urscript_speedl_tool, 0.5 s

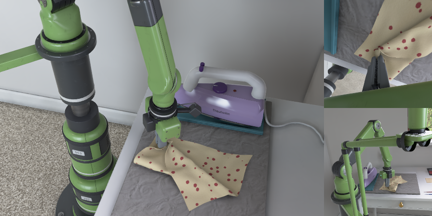R -5 745 615, -4 100 7, 41 7 -91, 3. Camera 769, 0 70 71, 100 0 0

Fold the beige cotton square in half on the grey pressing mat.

speedl(in_tool([0.002, 0.000, 0.000, 0.00, 0.00, 0.00]), a=5)
rq_move(151)
